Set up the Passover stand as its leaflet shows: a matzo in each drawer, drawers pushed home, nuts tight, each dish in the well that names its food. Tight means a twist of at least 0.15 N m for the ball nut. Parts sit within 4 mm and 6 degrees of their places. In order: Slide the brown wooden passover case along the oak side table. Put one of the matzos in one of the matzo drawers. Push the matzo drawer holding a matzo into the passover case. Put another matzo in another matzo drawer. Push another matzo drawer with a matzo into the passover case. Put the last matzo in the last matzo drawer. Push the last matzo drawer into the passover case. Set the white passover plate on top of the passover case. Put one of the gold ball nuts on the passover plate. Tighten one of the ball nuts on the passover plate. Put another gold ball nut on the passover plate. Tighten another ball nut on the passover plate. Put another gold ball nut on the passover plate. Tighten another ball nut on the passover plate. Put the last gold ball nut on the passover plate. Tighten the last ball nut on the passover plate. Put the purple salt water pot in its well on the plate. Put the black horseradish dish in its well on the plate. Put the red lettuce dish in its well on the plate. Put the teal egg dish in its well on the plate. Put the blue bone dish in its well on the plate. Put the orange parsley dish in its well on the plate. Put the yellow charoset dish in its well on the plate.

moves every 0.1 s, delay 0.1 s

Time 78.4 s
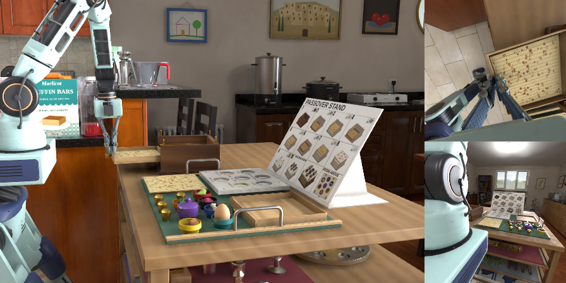C510 R408575635505600501596495528004e410445570

hold
R496499502500504499500
R491499504500506499500
R486499505500506499500
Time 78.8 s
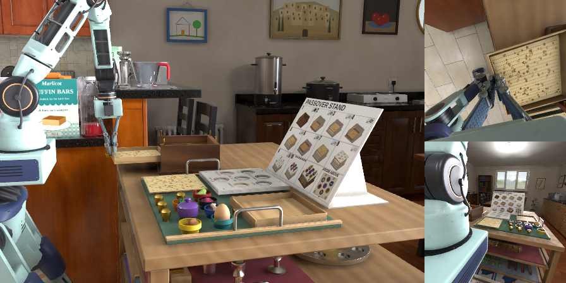C510 R407575635506600501597494525004e409445572

R484499505500505499500
R485499505500505499500
R488499505500504500500
R493499504
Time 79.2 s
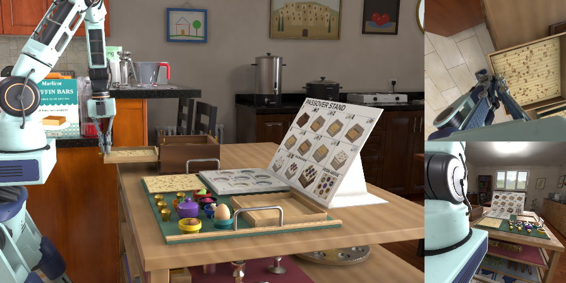C510 R402575637506600500598494518003e406445574

hold
hold
R500500499
hold
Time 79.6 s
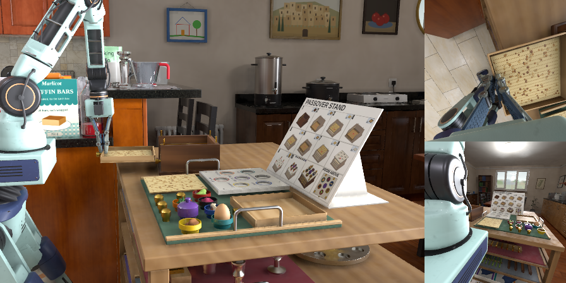C510 R400575638506600500599494516003e406445575

R499499496500498499500
R497498493500495499500
R498498494
hold
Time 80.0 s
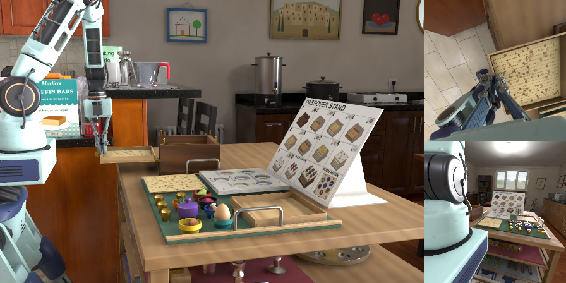C510 R399574636506600501598494521003e405444573

R500499500
hold
hold
hold
R505500502500499500500
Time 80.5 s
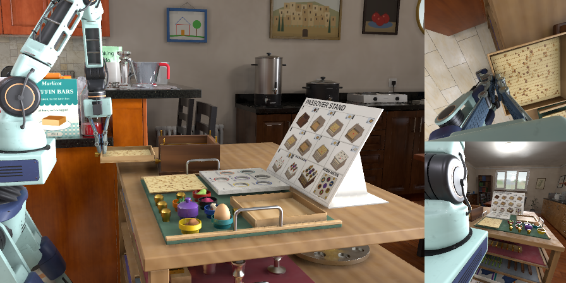C510 R399574636506600500598494520003e405444573

R509500504
R510500503
R508499502
R508499501
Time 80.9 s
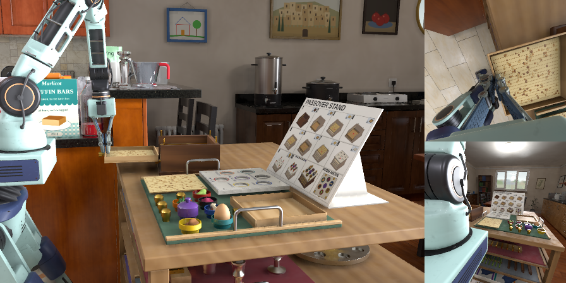C510 R402574637505600500598495521003e407445573

R508500500
R506500497
R503499495
R503499497
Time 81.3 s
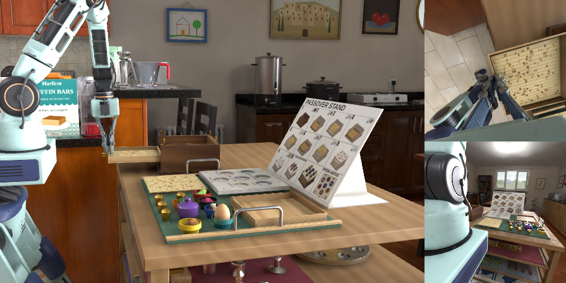C510 R405574637505600500598495521003e408445573

R506499500
R510499502499502499500
R512500505
R513500507500503499500
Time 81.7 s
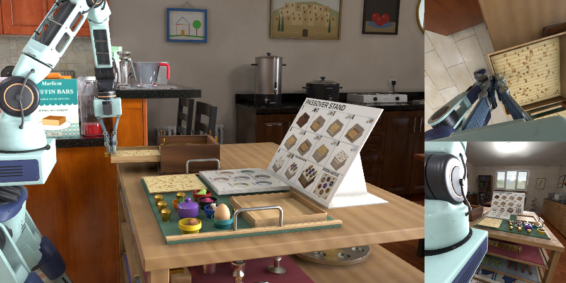C510 R408574637505600500598495521004e409445572

R513499509500504499500e509507502
R508499506e507505501
Re502501500
hold
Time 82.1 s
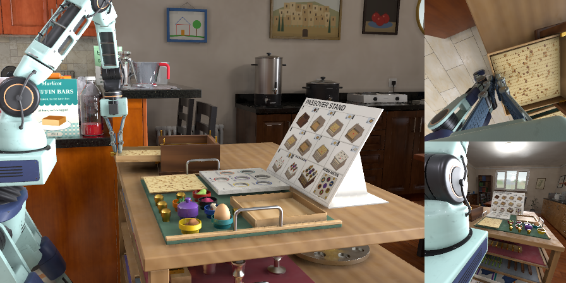C510 R413574640506600500598494517003e413448573

hold
R511500502
R522501504
R532502506500501500500
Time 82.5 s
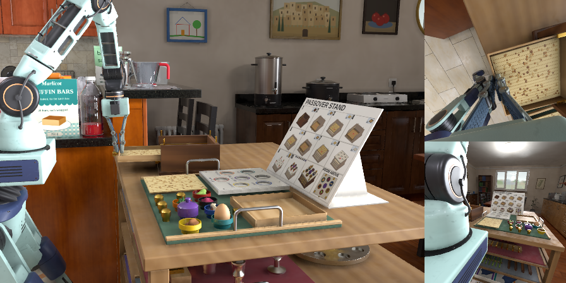C510 R416574641506600500598494517003e413448573

R539502508
R543502508
R544501508
R543500508
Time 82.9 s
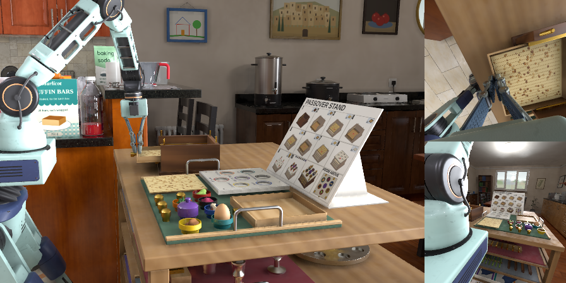C510 R432575644505600500599495516003e420454573

R541500507
R533500506
R523500504
R517500503
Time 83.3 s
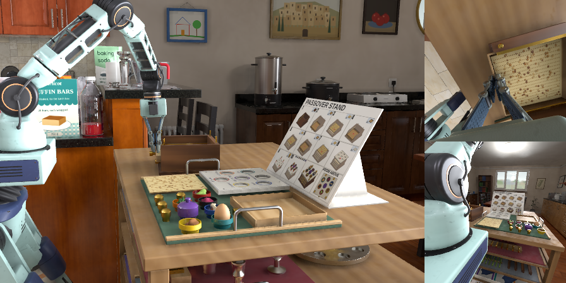C510 R448575647505600499599495516003e427460574

R513500502501500499514
R507501501501500500505
hold
hold
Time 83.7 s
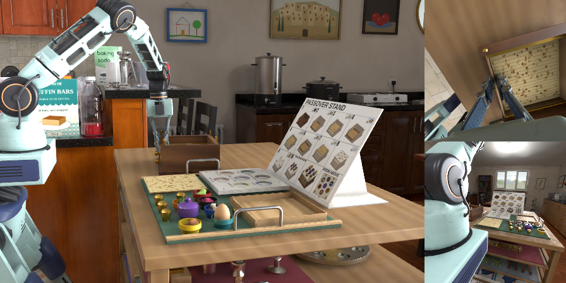C510 R453575647505600500599495516011e429462574

R500500500
R502500500
R503500501
R502500500
